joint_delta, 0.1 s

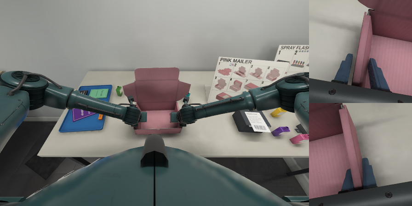R joints 79 30 -123 101 34 -54 100, 472 -131 21, 47 2 -88, 3 -100 0, 9. L joints 78 24 -121 101 35 -63 104, 469 95 35, 50 3 -86, 1 -100 -3, 31. Torso joints 494. Base. Head 0 50. Camera 105 0 597, 64 0 -77, 0 -100 0

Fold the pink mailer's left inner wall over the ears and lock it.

R488501499498467492522493 L496498498493502495500469 B500500500 E501500
